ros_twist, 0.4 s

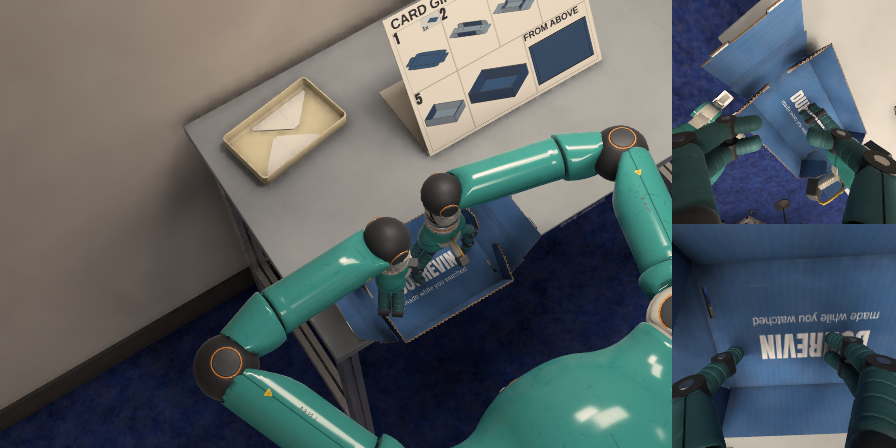R 489 -72 19, 1 1 -100, 2 100 1, 90, tips 0 -54 145, 12 53 146, -12 53 146. L 445 50 138, 15 -11 -98, 77 -62 18, 43, tips 0 31 130, 12 -29 131, -12 -30 130. Base. Camera -219 395 1676, 46 -18 -87, -52 -85 -10

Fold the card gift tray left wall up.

right_twist: {linear: {x: 0.000, y: 0.000, z: 0.000}, angular: {x: 0.00, y: 0.00, z: 0.00}}
right_gripper: {position: 0.090}
right_thumb: {thumb_x: 0.000, thumb_y: 0.000, thumb_z: 0.000}
right_index: {index_x: 0.000, index_y: 0.000, index_z: 0.000}
right_middle: {middle_x: 0.000, middle_y: 0.000, middle_z: 0.000}
left_twist: {linear: {x: 0.030, y: 0.011, z: 0.000}, angular: {x: 0.08, y: 0.06, z: 0.67}}
left_gripper: {position: 0.043}
left_thumb: {thumb_x: 0.000, thumb_y: 0.000, thumb_z: 0.000}
left_index: {index_x: 0.000, index_y: 0.000, index_z: 0.000}
left_middle: {middle_x: 0.000, middle_y: 0.000, middle_z: 0.000}
cmd_vel: {linear: {x: 0.000, y: 0.000}, angular: {z: 0.000}}
